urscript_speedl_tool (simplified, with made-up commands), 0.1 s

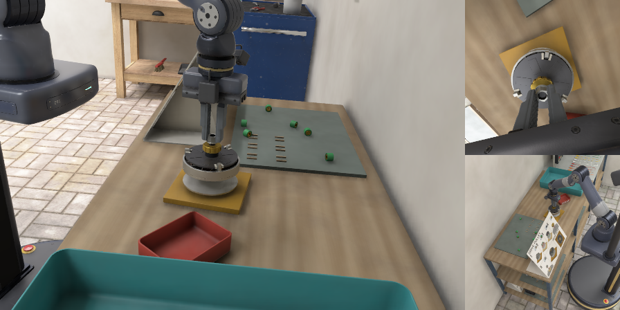R -18 318 740, 0 100 0, 96 0 -29, 16. Base. Camera 445, 3 44 90, 100 -7 0

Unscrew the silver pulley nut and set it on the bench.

speedl(in_tool([0.000, -0.001, -0.011, 0.00, 0.00, -2.19]), a=5)
rq_move(255)
set_base([0.000, 0.000, 0.00])
